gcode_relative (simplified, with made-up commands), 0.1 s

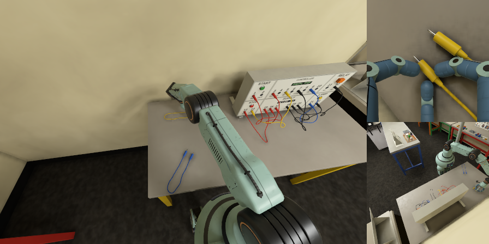R 662 28 6, 4 -53 -85, -7 85 -53, 22, tips 0 -20 132, 16 9 132, -17 8 132. Base. Head -9 54. Camera 39 199 762, 58 -9 -81, -15 -99 0

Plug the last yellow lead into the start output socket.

G91 G1 X0.0 Y0.0 Z0.0 A0.0 B0.0 C0.0 S14.3
M100 (middle) -0.2 -0.9 0.0
